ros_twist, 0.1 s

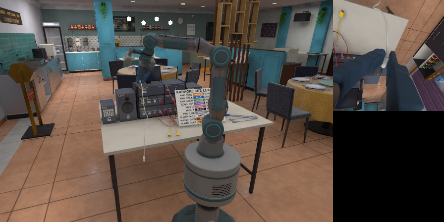R 206 414 1249, 27 29 -92, -14 96 26, 9. Base. Camera -994 478 1511, 92 -18 -36, -19 -98 -1

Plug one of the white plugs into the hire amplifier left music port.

twist: {linear: {x: 0.003, y: -0.009, z: 0.003}, angular: {x: 0.00, y: 0.00, z: 0.00}}
gripper: {position: 0.005}
cmd_vel: {linear: {x: 0.040, y: -0.242}, angular: {z: 0.00}}
